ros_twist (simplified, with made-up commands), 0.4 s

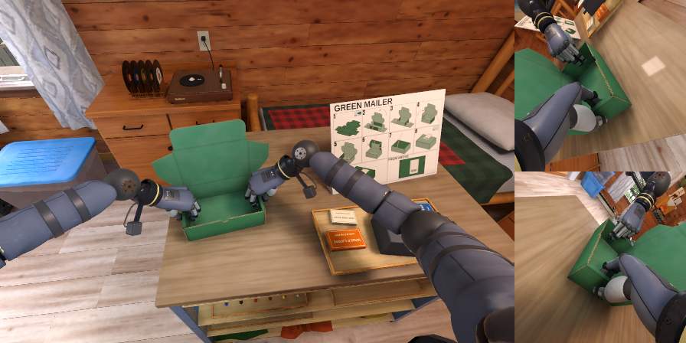R 555 -119 42, 14 9 -99, -3 100 9, 4, tips 15 39 125, 23 58 123, 5 58 124, -10 43 56, -22 42 51. L 545 106 39, 14 4 -99, -6 100 3, 4, tips 14 -38 125, 22 -56 124, 7 -56 123, -10 -43 56, -22 -42 51. Base. Head -12 46. Camera 128 -18 632, 68 -15 -72, -22 -98 0

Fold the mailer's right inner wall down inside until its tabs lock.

right_twist: {linear: {x: 0.033, y: 0.009, z: 0.001}, angular: {x: 0.01, y: 0.01, z: -0.07}}
right_gripper: {position: 0.000}
right_thumb: {thumb_x: 0.000, thumb_y: 0.000, thumb_z: 0.000}
right_index: {index_x: 0.000, index_y: 0.000, index_z: 0.000}
right_middle: {middle_x: 0.000, middle_y: 0.000, middle_z: 0.000}
right_ring: {ring_x: 0.000, ring_y: 0.000, ring_z: 0.000}
right_little: {little_x: 0.000, little_y: 0.000, little_z: 0.000}
left_twist: {linear: {x: 0.049, y: 0.009, z: 0.000}, angular: {x: -0.01, y: 0.00, z: -0.07}}
left_gripper: {position: 0.000}
left_thumb: {thumb_x: 0.000, thumb_y: 0.000, thumb_z: 0.000}
left_index: {index_x: 0.000, index_y: 0.000, index_z: 0.000}
left_middle: {middle_x: 0.000, middle_y: 0.000, middle_z: 0.000}
left_ring: {ring_x: 0.000, ring_y: 0.000, ring_z: 0.000}
left_little: {little_x: 0.000, little_y: 0.000, little_z: 0.000}
cmd_vel: {linear: {x: 0.000, y: 0.000}, angular: {z: -0.002}}
head: {pan: 0.00, tilt: 0.00}
